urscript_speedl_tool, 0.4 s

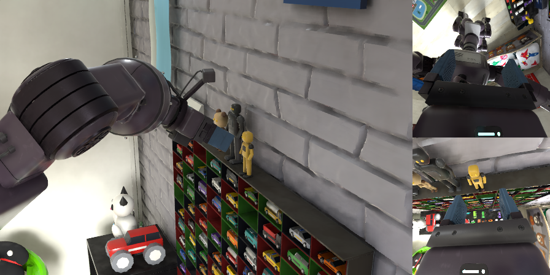R 18 314 931, 76 55 33, 42 -2 -91, 66. L -513 163 894, 0 100 0, 92 0 -38, 94. Camera 732, 0 32 95, 100 1 0

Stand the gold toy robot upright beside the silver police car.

speedl(in_tool([0.000, -0.018, 0.041, -0.03, 0.12, 0.09]), a=5) # right
rq_move(76) # right
speedl(in_tool([0.000, 0.000, 0.000, 0.00, 0.00, 0.00]), a=5) # left
rq_move(0) # left
